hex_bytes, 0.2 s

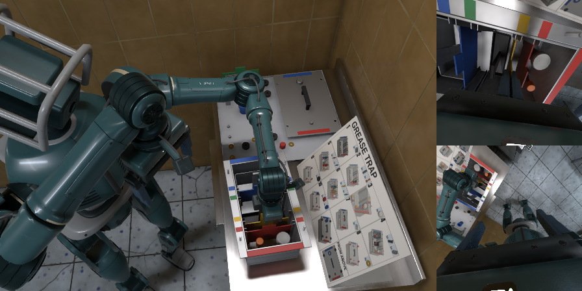R -138 582 336, 0 100 0, -58 0 -82, 110. L 73 1005 431, -1 100 0, 13 0 -99, 2. Base. Camera 1144, -6 83 56, 100 7 0

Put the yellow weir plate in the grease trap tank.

8008008008008008000007FD7FD8C0800800800FF2800800800
